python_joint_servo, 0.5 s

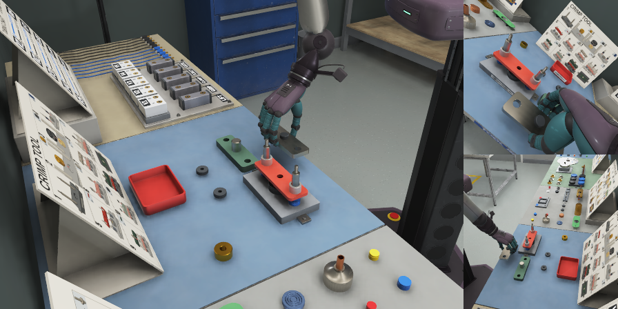R joints 21 76 26 119 -6 -38 -46, 424 114 846, -1 1 -100, 85 53 0, 44, tips 15 16 124, 21 77 125, 4 75 125, -12 73 122, -27 73 110. Torso joints 861. Camera 580 995 1401, -2 -83 -56, -100 5 -4
arm.servo_j([0.367, 1.324, 0.453, 2.075, -0.101, -0.659, -0.804])
arm.gripper.move(0.044)
arm.move_thumb(0.015, 0.016, 0.124)
arm.move_index(0.021, 0.077, 0.125)
arm.move_middle(0.004, 0.075, 0.125)
arm.move_ring(-0.012, 0.073, 0.122)
arm.move_little(-0.027, 0.073, 0.110)
torso.move(0.861)

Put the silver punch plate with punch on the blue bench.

arm.servo_j([0.358, 1.471, 0.417, 1.967, -0.168, -0.690, -0.798])
arm.gripper.move(0.030)
arm.move_thumb(0.016, 0.045, 0.117)
arm.move_index(0.021, 0.061, 0.122)
arm.move_middle(0.004, 0.066, 0.123)
arm.move_ring(-0.012, 0.069, 0.121)
